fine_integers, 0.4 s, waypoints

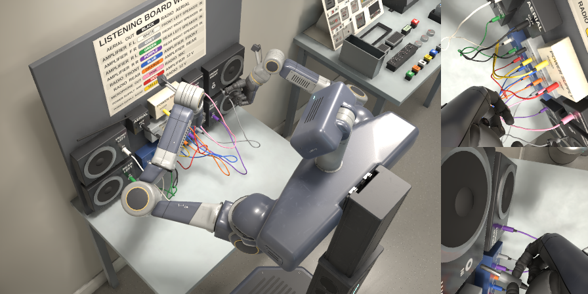R 577 -202 268, 50 80 -34, -4 -37 -93, 1, tips 18 34 106, 18 56 108, 7 45 62, -10 43 55, -22 42 51. L 513 -14 424, 29 -85 -43, -13 -48 87, 13, tips 17 -27 106, 17 -67 108, 6 -44 74, -10 -40 66, -22 -39 60. Base. Camera -272 718 1571, 42 -45 -79, -71 -70 2
57682,-20242,26797,-19091,3839,-4890,132,1810,3427,10620,1848,5586,10831,650,4532,6218,-1043,4332,5539,-2207,4208,5082,51315,-1374,42377,20404,444,3861,1295,1704,-2730,10620,1721,-6680,10797,628,-4372,7394,-992,-4021,6575,-2151,-3866,5994,0,0,0

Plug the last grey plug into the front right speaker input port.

57637,-20233,26808,-19089,3837,-4892,38,1842,4229,10219,1982,4772,10332,652,4451,6276,-1066,4368,5512,-2165,4202,5084,51286,-1369,42379,20400,446,3857,1306,1694,-2718,10626,1720,-6699,10784,627,-4375,7330,-996,-4037,6570,-2127,-3859,5996,5,3,1
